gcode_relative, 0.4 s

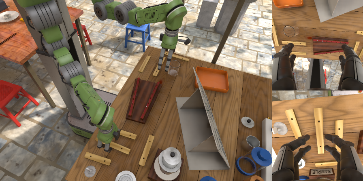R 442 -448 69, 0 0 -100, 11 99 0, 40, tips 18 -28 146, 18 28 146, -18 28 147, -18 -28 147. L 581 -14 272, 0 0 -100, 0 -100 0, 126, tips 18 74 147, 18 -74 147, -18 -74 147, -18 74 147. Base. Camera 673 -723 895, -21 58 -79, 94 34 0

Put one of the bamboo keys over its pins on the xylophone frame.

T1 G91 G1 X-2.4 Y8.9 Z-28.0 A-0.4 B0.0 C2.6 S40.2
